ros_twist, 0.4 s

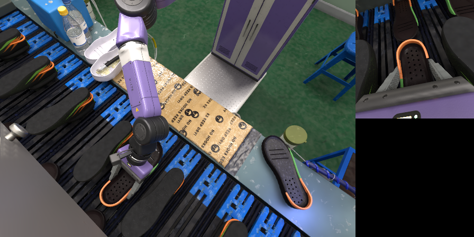R 1038 110 14, 63 -2 -78, -3 -100 0, 76. Camera 982 272 684, -35 -24 -91, -63 77 4

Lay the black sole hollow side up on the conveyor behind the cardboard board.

twist: {linear: {x: -0.001, y: -0.001, z: -0.042}, angular: {x: 0.00, y: 0.00, z: 0.00}}
gripper: {position: 0.066}
